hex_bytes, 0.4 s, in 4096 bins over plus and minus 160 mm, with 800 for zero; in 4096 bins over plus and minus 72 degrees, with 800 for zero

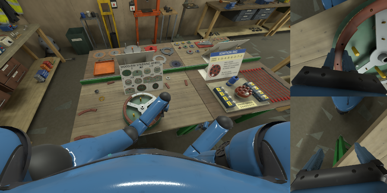R 434 748 176, 0 100 0, -84 0 54, 94. L 130 759 348, 0 100 0, -94 0 33, 25. Base. Camera 848, 0 83 55, 100 0 0

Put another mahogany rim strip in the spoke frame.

8008008008008008000007F980E829800800800FFF800800800
